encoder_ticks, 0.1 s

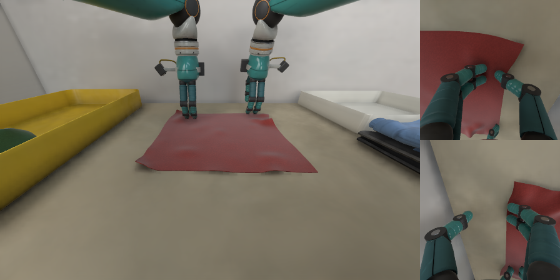R joints 108 45 -81 67 82 -71 -132, 680 -131 27, 24 0 -97, -97 0 -24, 60, tips 0 -40 145, 12 38 147, -12 38 147. L joints 108 35 -78 63 89 -83 -128, 616 57 17, 2 0 -100, 100 0 2, 13, tips 0 17 145, 12 -14 146, -12 -13 146. Torso joints 386. Base. Head 0 29. Camera 186 0 157, 88 0 -48, 0 -100 0
3277,2555,1122,2809,2986,1236,551,60,0,-40,145,12,38,147,-12,38,147,3281,2447,1159,2769,3060,1106,590,13,0,17,145,12,-14,146,-12,-13,146,386,0,0,2048,2049,2374

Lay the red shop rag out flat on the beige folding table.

3271,2573,1125,2819,2985,1237,540,61,0,-40,145,12,39,147,-12,38,147,3279,2445,1157,2767,3058,1107,590,15,0,17,145,12,-15,146,-12,-14,146,386,0,0,2048,2049,2375
